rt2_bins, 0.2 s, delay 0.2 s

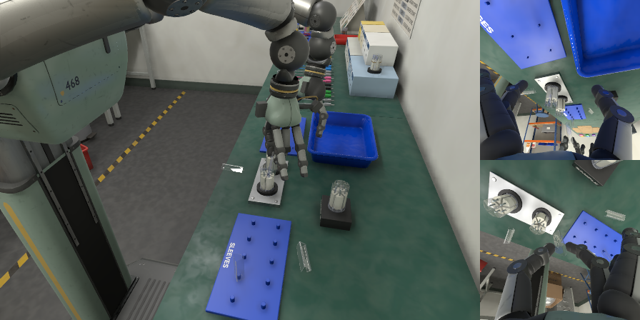R 485 102 161, -8 -9 -99, 56 -83 3, 15, tips 0 -17 145, 23 96 135, 0 16 147, -23 95 136. L 529 346 106, -15 -34 -93, 92 -39 0, 105, tips 0 62 145, 23 -102 129, 0 -61 147, -23 -102 129. Base. Camera 560 -491 568, -21 79 -58, 97 24 -3

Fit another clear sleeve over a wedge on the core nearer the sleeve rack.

0 127 136 126 129 129 124 255 128 128 128 128 128 128 128 128 128 128 128 128 128 128 128 128 128 128 41 128 128 128 128 128 128 128 128 128 128 128 128 128 128 128
